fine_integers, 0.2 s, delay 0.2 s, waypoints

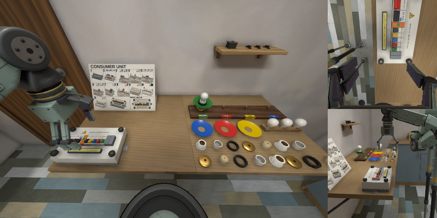R 458 268 218, 1 0 -100, 100 0 1, 102. Base. Head 0 42. Camera 239 0 515, 74 0 -67, 0 -100 0
45775,26759,21806,22225,22142,115,10237,0,0,0,14,7337

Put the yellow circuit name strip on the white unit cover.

45747,26305,21890,22250,22124,116,10998,-1,44,0,-134,7322
